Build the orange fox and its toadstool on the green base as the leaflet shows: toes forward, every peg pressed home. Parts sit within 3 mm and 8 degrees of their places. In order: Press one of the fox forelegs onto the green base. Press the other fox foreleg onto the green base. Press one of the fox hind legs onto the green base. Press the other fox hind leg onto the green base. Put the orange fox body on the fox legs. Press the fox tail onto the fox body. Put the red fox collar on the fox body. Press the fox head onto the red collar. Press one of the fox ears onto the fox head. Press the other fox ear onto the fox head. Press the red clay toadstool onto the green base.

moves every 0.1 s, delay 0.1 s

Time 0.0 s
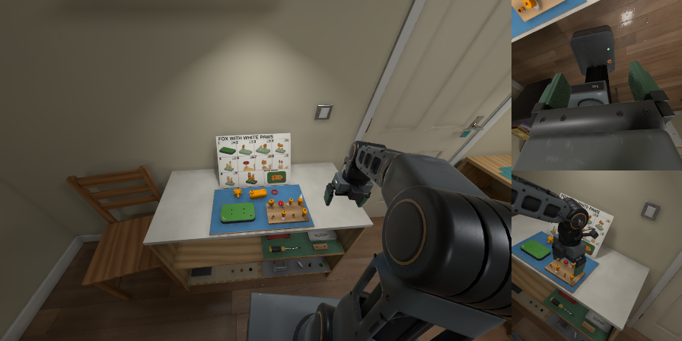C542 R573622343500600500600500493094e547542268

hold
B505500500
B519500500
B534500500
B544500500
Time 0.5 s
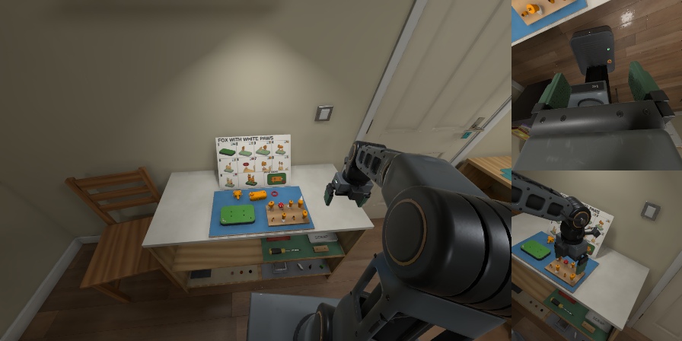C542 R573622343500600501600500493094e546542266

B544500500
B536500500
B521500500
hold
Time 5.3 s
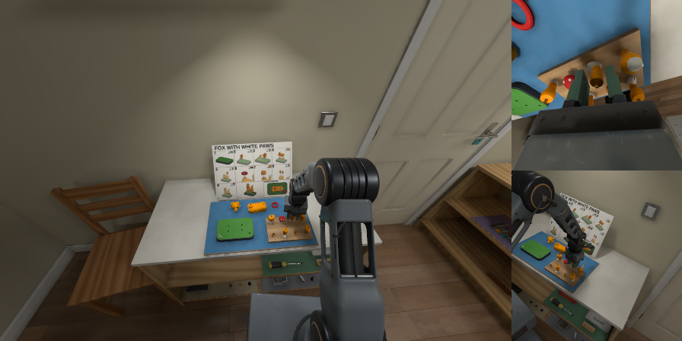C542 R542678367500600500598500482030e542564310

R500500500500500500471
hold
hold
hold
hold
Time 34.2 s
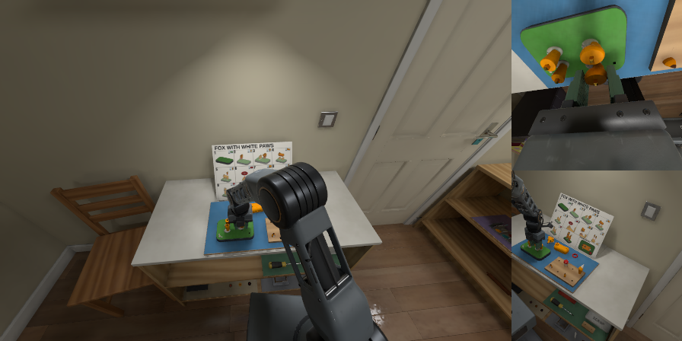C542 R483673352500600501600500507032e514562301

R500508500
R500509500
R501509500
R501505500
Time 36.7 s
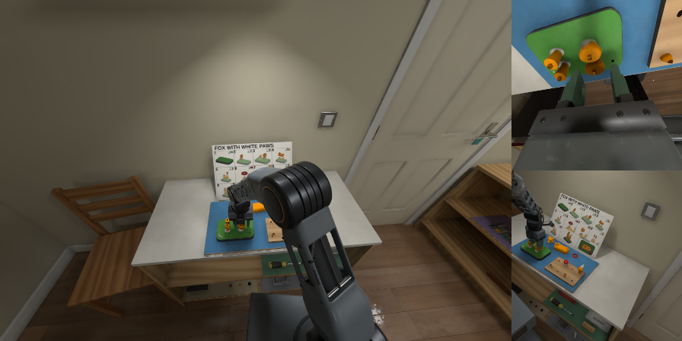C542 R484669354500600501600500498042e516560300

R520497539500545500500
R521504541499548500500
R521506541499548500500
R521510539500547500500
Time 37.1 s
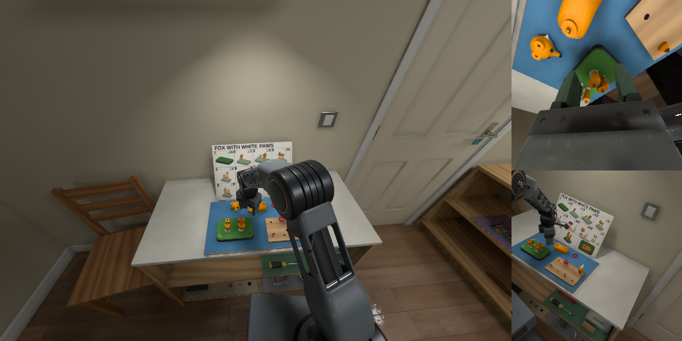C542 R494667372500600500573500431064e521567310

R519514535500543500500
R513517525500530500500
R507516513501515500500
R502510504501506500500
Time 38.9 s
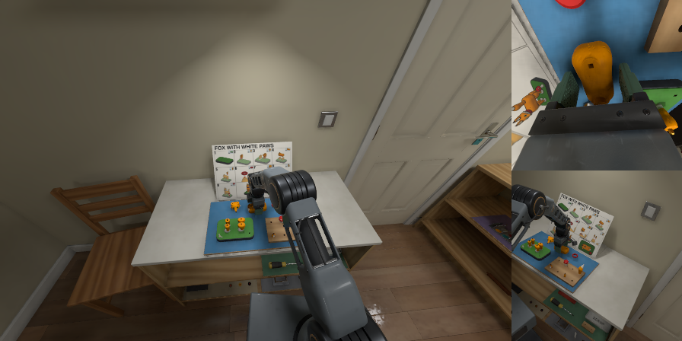C542 R501687386500600500520499402066e521584322

hold
R500500500500500500460
R500500500500500500460
R500500500500500500460
hold
R500500500500500500460
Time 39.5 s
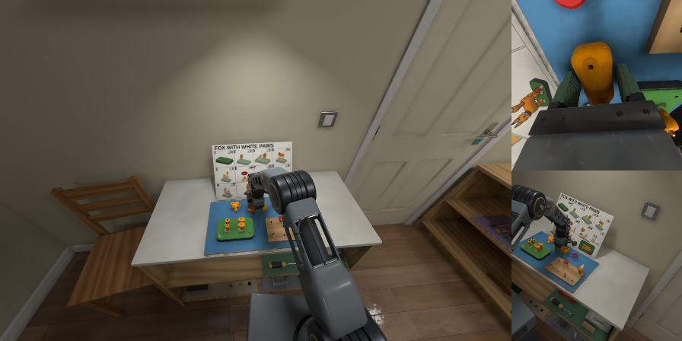C542 R501687386500600500520500402052e521584322

R500500500500500500460
R500500500500500500490
R500500500500500500490
R500500500500500500490
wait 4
R500487499
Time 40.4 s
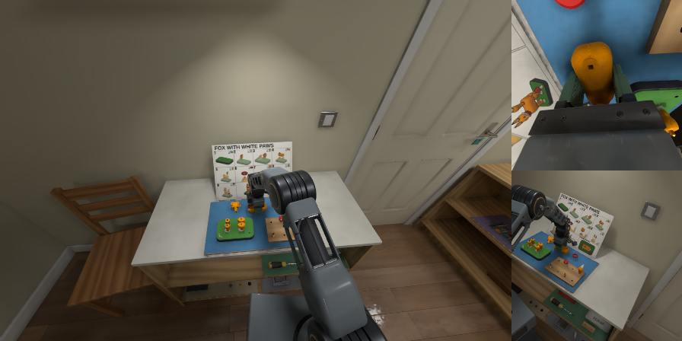C542 R501687386500600500520500402047e521584322

R498473497
R491461489500502500500
R482458479500503500500
R474463470500504500500
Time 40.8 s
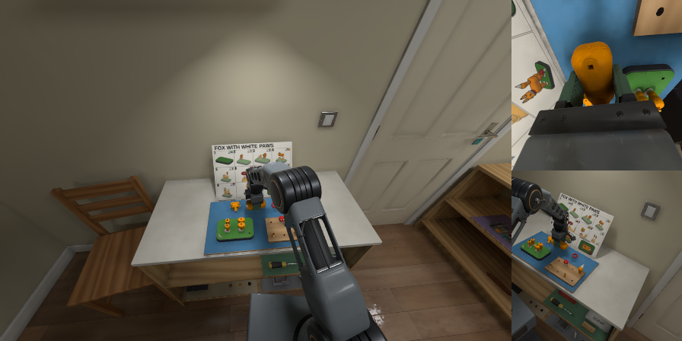C542 R497673381500600500518500402047e520573315

R468471463500504500500
R464478459499505500500
R464483458499505500500
R469491463499504500500
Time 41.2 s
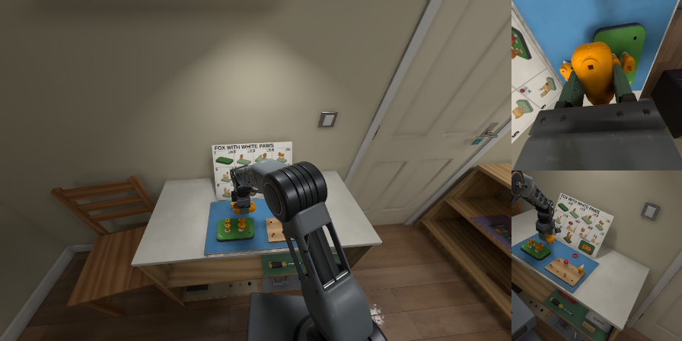C542 R484663366501600500512500401047e517565306

R475500472500504500500
R486510484
R495514494
R499510499
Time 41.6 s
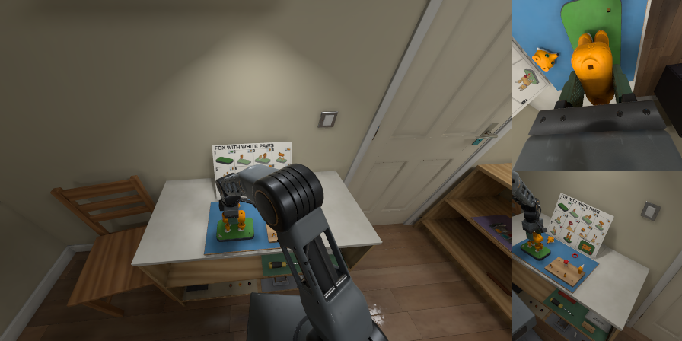C542 R476665356501600500508500400047e512562300

R500504500
hold
hold
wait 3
R500501500
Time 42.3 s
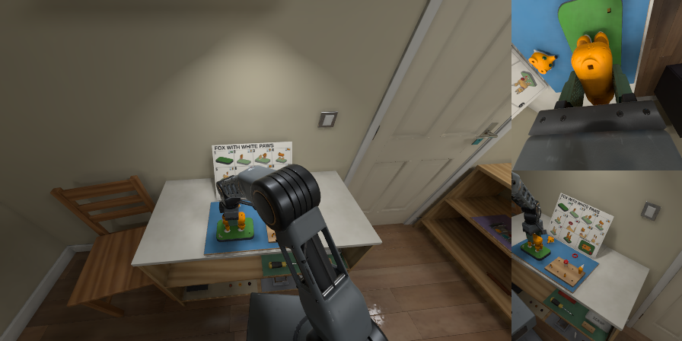C542 R476666356501600500508500400047e512563300

R500503500
R500505500
R500507500
R500508500
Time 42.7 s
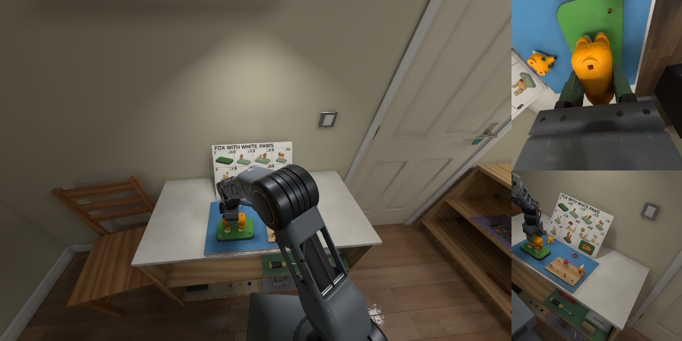C542 R476668356501600500508500400047e511564301

R500508500
R500505500
hold
hold
hold
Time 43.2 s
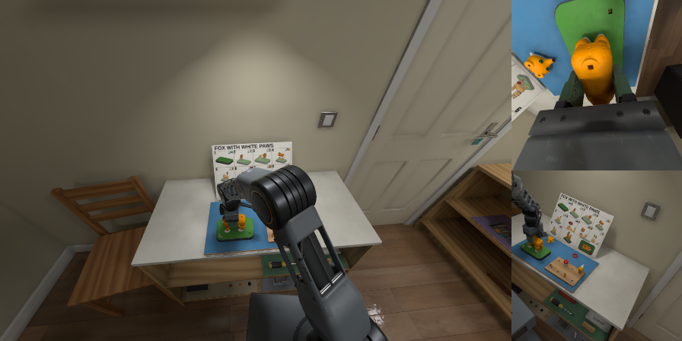C542 R475670356500600500508500400047e511565302

hold
R500500500500500500500
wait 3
R500500500500500500515
R500500500500500500514
hold
hold
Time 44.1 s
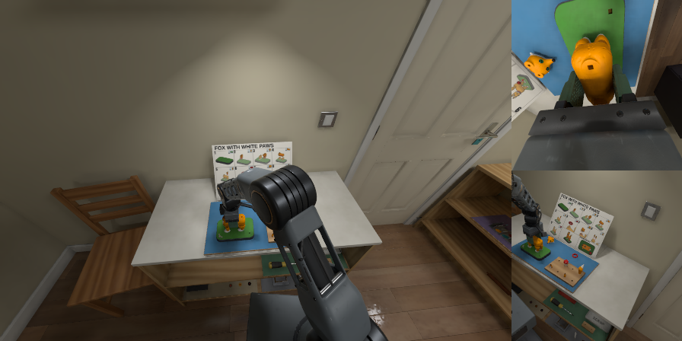C542 R475670356500600500508500400047e511565302

hold
hold
hold
hold
R501489500
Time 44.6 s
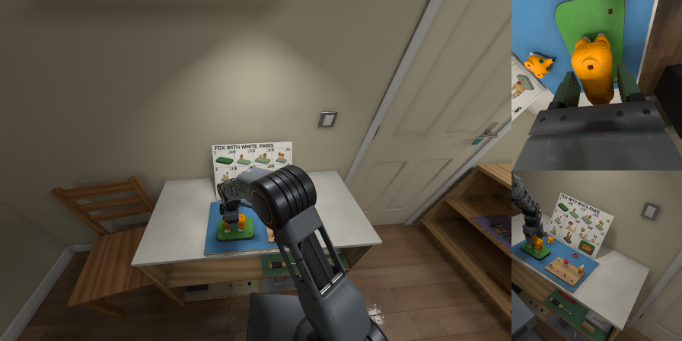C542 R475670356500600500508500400061e511565302

R506478501500498499500
R522476503500491499500
R539481506500483500478
R552489509499477500500
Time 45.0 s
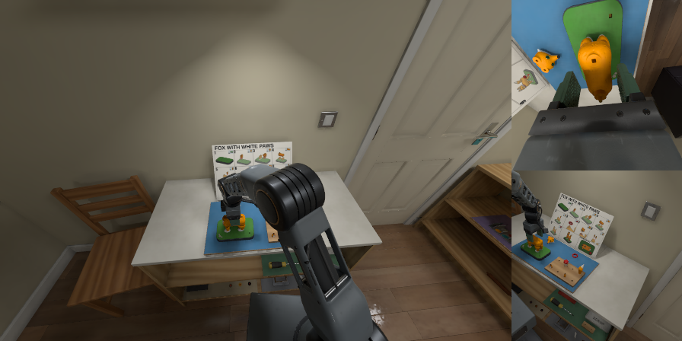C542 R482662357501600500517500401061e517559299

R559497509499474500500
R561502510500473500500
R562503510500472500500
R561503510500472500500
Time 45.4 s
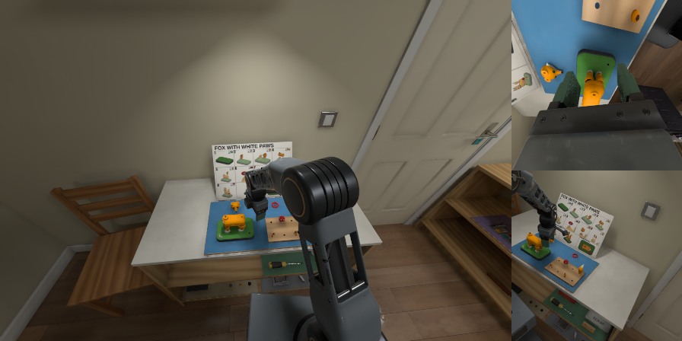C542 R507661361500600500553500415061e529556299

R560503511500473499500
R561503511501472499500
R561504511500472500500
R560506511500473500500
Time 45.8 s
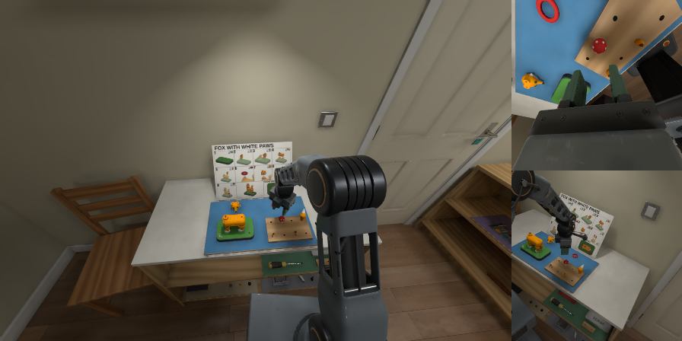C542 R533662366500600500583500444039e540556301

R556510510500475499500
R542515507500482499500
R524517505500490499500
R510512503500495499500
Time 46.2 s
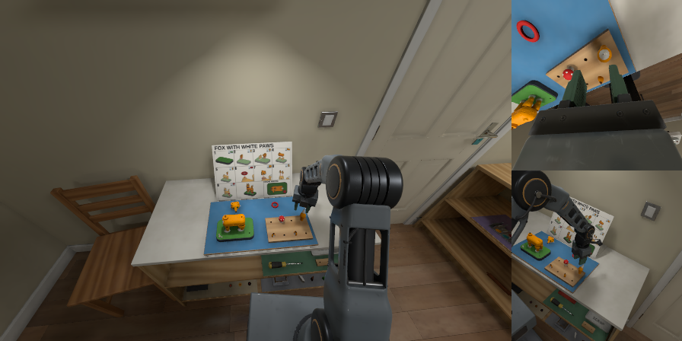C542 R553667369500600500596500473039e547560306

R503504501
hold
hold
hold
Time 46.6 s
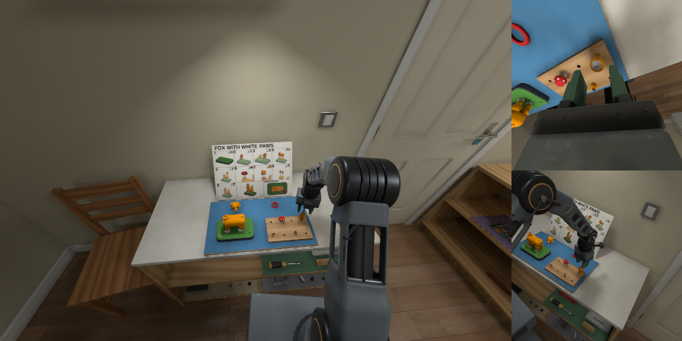C542 R555669369501600500597499475039e548561307

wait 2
R501509500500501500500
R501518501500502501500
R500523501
R500522500
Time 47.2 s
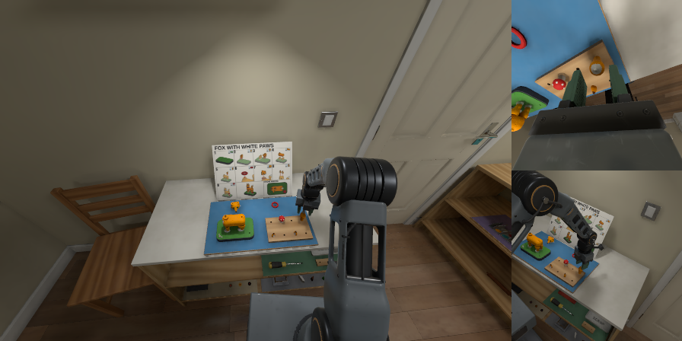C542 R555674370500600500596500474039e548564310

R500518499
R500513499
R500507499
R500502500
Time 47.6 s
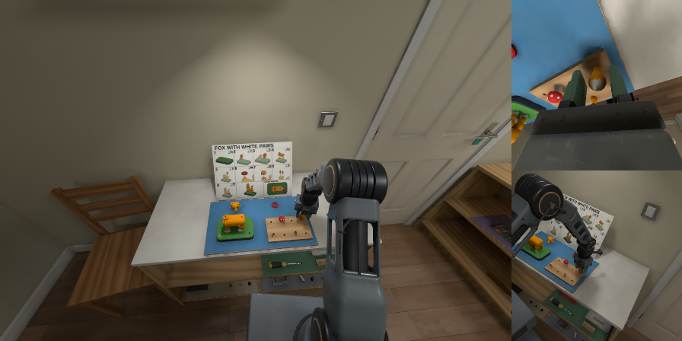C542 R555681369500600500596500474039e549567313

hold
R500500500501500500461
hold
hold
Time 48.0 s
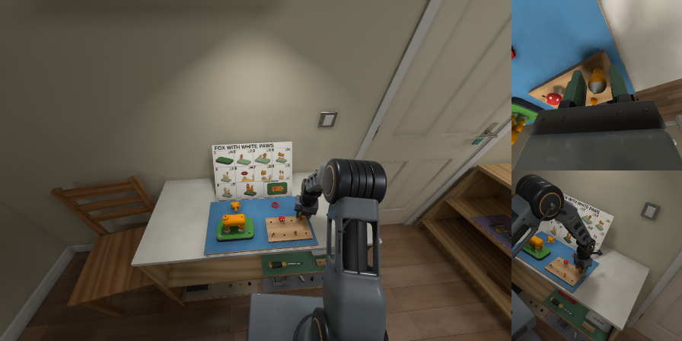C542 R555681369500600501596500474036e549567313

hold
hold
hold
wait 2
R500486500
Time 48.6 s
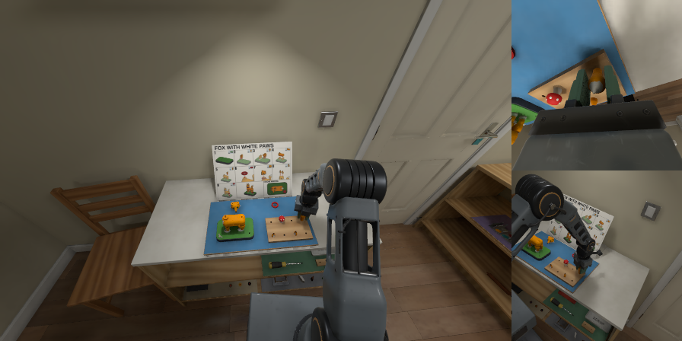C542 R555681369500600501596500474026e549567313

R497471500500502500500
R486460497499507500500
R474456495499513500500
R460464492500520500500
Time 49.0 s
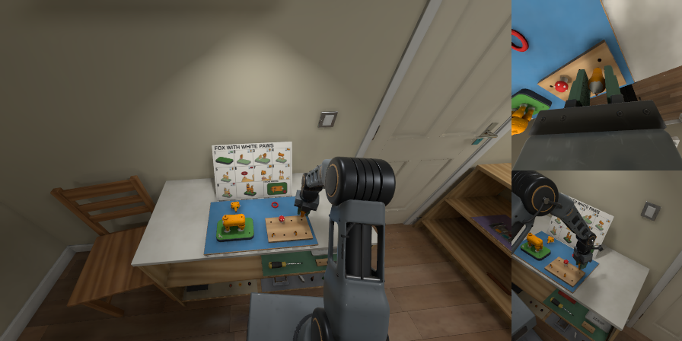C542 R551668369500600500594500467026e545559304

R450476490500526500500
R444484490499529500500
R442486490500529501500
R441487490500530501500
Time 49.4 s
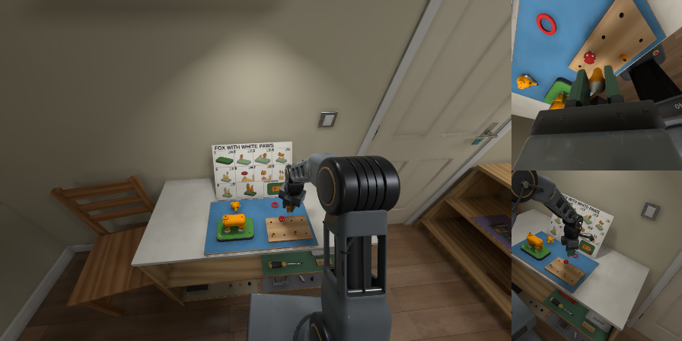C542 R530658365501600500575500434026e536554297

R441487490500530501500
R441488490500530500500
R442489489500529500500
R444493489500528501500
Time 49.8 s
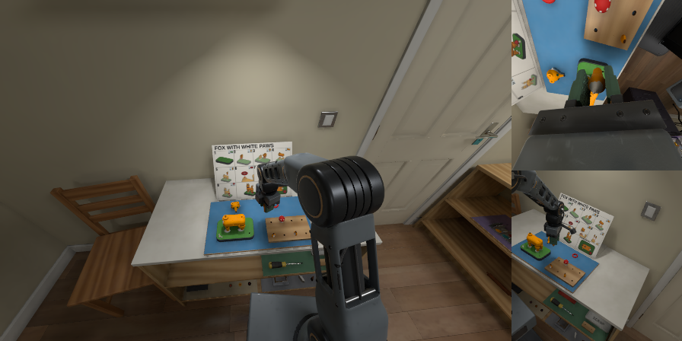C542 R505652360501600501539500408026e527553294

R450498491500526501500
R466506494500518501500
R482513497500509500500
R494510499
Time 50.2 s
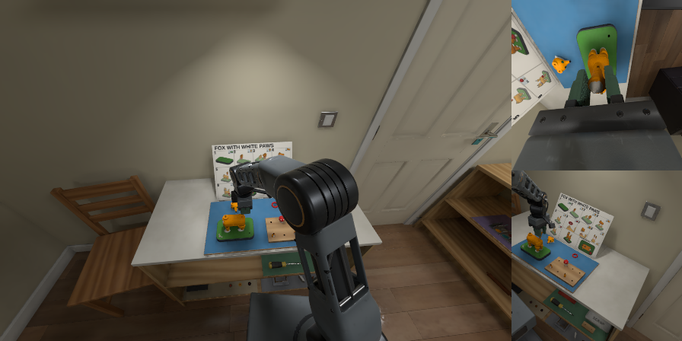C542 R488652357501600501510500400026e521555294

hold
hold
hold
hold
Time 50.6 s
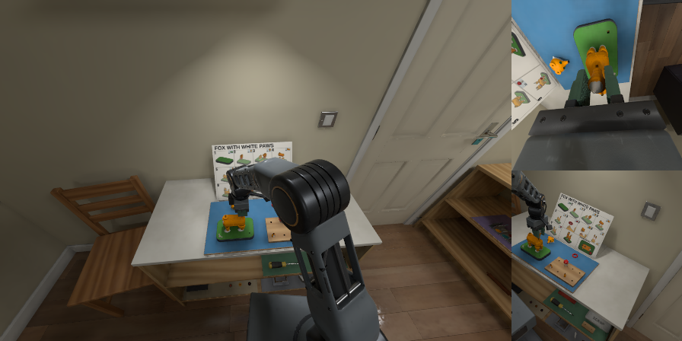C542 R486654357501600500507500400026e520556295

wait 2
R499502501500501501500
R499504501501501501500
R499507501501501500500
R500508500
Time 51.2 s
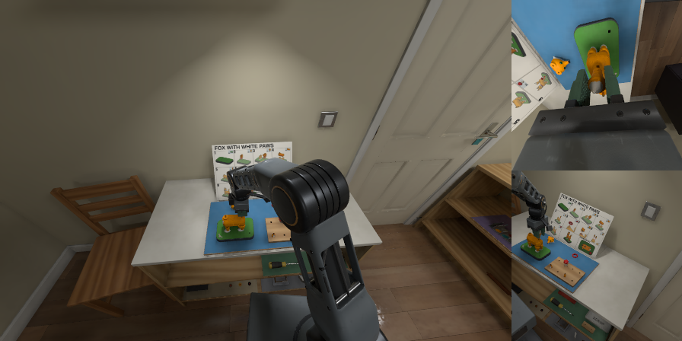C542 R486656357500600501506501400026e519556295

R500509500
R500509500
hold
hold
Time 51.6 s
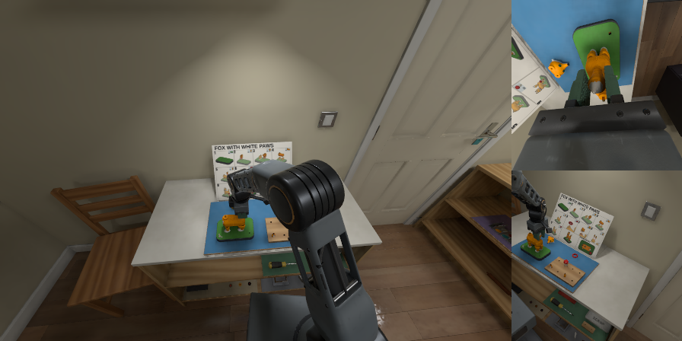C542 R486659357500600501506501400026e518557297

hold
hold
hold
R500500500
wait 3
R500500500500500500515
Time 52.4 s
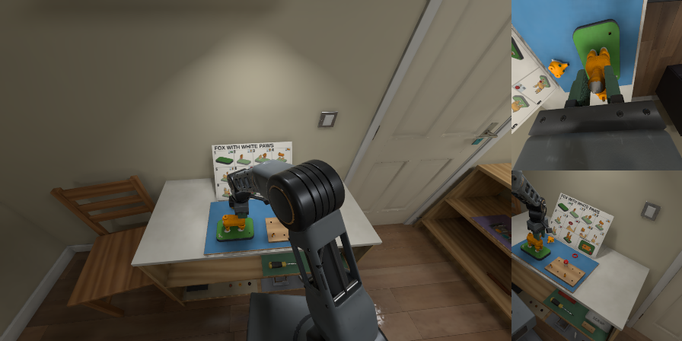C542 R486659357501600501506501400026e519557297

R500500500500500500513
hold
hold
hold
hold
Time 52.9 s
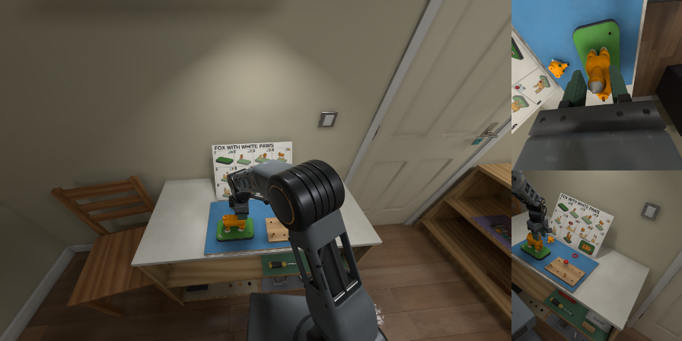C542 R486659357501600501506501400039e519557297

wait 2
R500489501
R500476501
R500464501
R502460501500497500500
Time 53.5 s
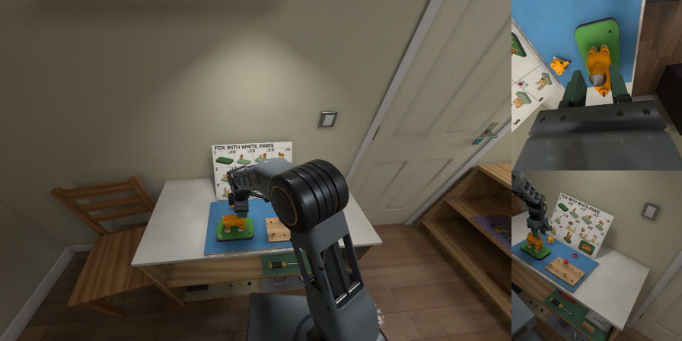C542 R486652357500600501506501400039e521554293

R510471508500488500500
R519489517500478500514
R528508526499468500500
R535520532499460500500
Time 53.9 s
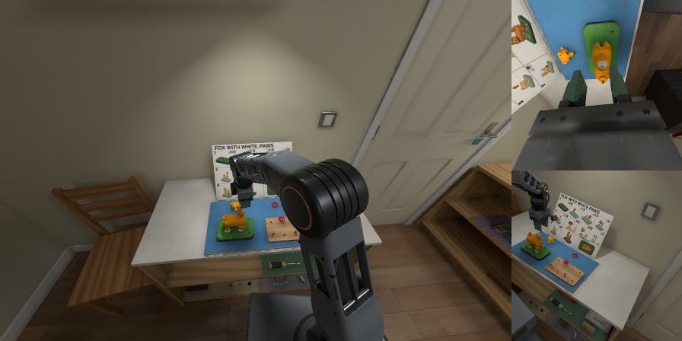C542 R491642362500600502529502404039e524554294

R538526534500456499500
R538527534500455499500
R538527534500455500500
R538529535500456500500
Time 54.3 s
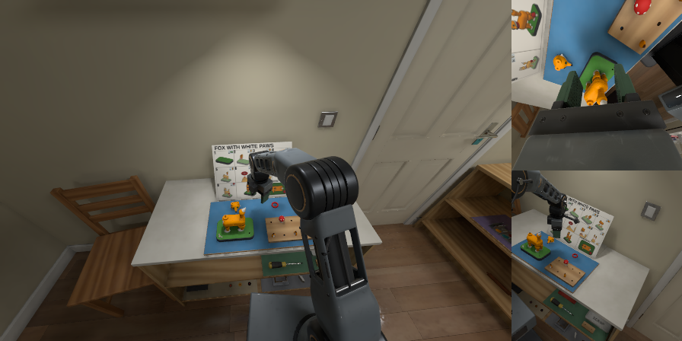C542 R505652375500600500576500434053e527560304

R536533532500459499500
R532538528500463499500
R523543521501472500500
R515545513501482500500
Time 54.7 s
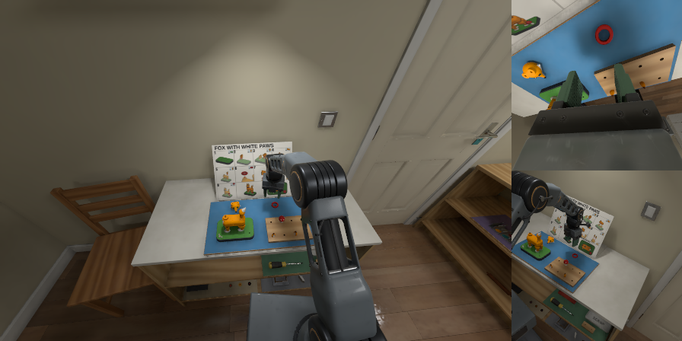C542 R521668390500600499600500495053e533575319

R507537506501491499500
R503524502501497499500
R500511500501499500500
hold
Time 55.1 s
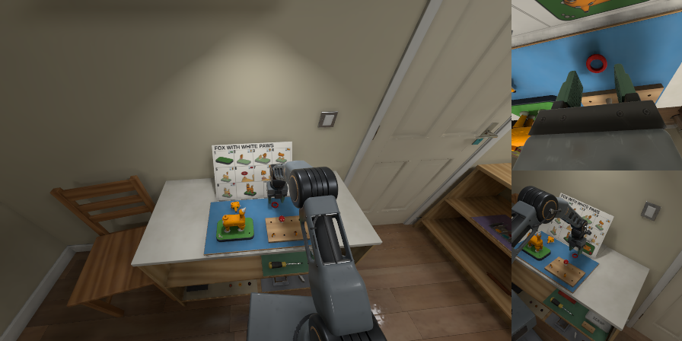C542 R524682392500600500600500507053e533582323

hold
hold
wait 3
R500510500
R500519500499500500500
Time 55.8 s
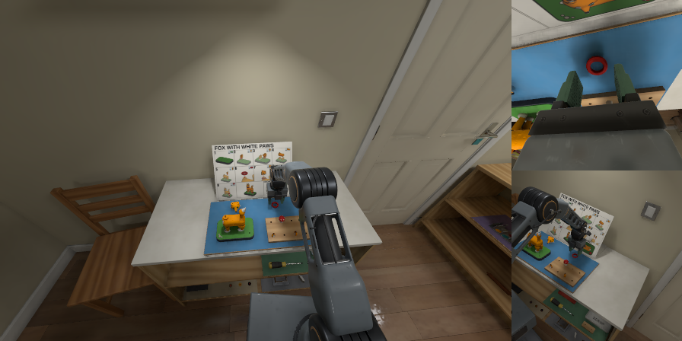C542 R524682392500600501600500508053e533582323

R500520500
R500514500
R500508499
hold
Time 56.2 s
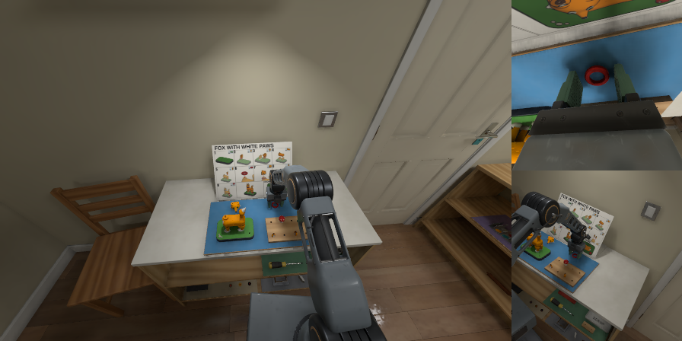C542 R524689392500600500600500508053e533586326

hold
R500499500500500500460
R500500500500500500460
R500500500500500500460
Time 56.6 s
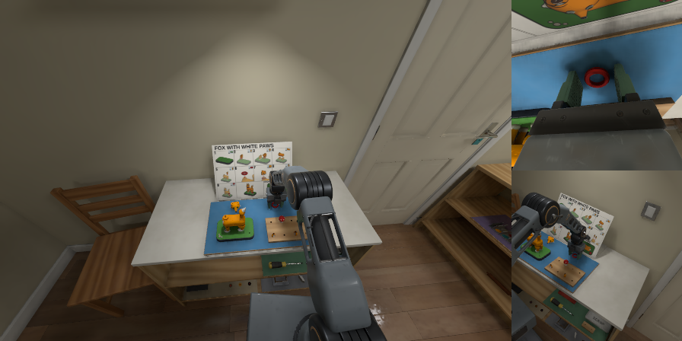C542 R524690392500600500600500508048e533587326

R500500500500500500460
R500500500500500500461
hold
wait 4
R500486500
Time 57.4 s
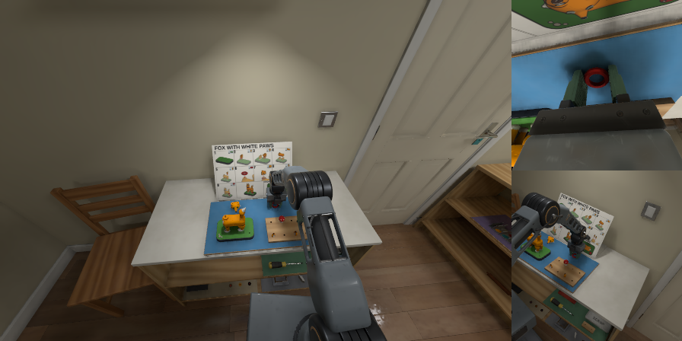C542 R524690392500600500600500508037e533587326

R498471499
R493457495
R487450492
R478450486
